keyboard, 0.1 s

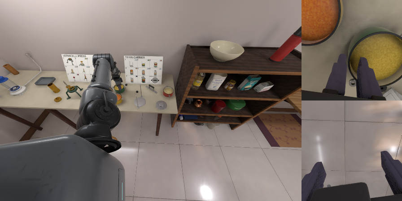R 451 753 -253, 0 100 0, 17 0 -98, 94. L -321 744 742, -1 100 1, -44 -2 90, 21. Base. Head 80 52. Camera 1600, 0 79 61, 100 0 0

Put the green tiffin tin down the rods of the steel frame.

L> d1 f2 w2
